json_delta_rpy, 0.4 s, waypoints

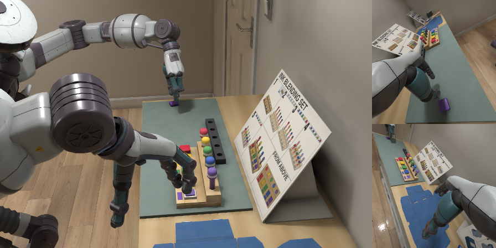R 499 -637 291, 0 0 -100, 87 50 0, 119, tips 21 -14 152, 30 130 154, 6 130 155. L 708 255 82, 1 -3 -100, -11 99 -3, 21, tips 21 -29 153, 22 -87 154, 8 -54 93. Base. Camera 443 -1235 763, 18 86 -48, 98 -22 -3

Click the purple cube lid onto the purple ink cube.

{"right": {"position": {"x": 0.2, "y": -0.3, "z": -0.5}, "rotation": {"roll": 0.0, "pitch": 0.0, "yaw": -0.6}, "thumb": {"thumb_x": -0.1, "thumb_y": 0.1, "thumb_z": 0.0}, "index": {"index_x": 0.0, "index_y": -0.1, "index_z": 0.0}}, "left": {"position": {"x": 6.6, "y": 50.3, "z": -26.1}, "rotation": {"roll": 0.2, "pitch": 0.0, "yaw": 0.5}, "thumb": {"thumb_x": -0.7, "thumb_y": 0.4, "thumb_z": 0.1}, "index": {"index_x": -0.5, "index_y": 0.3, "index_z": -0.1}, "middle": {"middle_x": -0.1, "middle_y": -0.2, "middle_z": 0.3}}, "base": {"forward": 0.0, "left": 0.1, "turn_left": 0.0}}
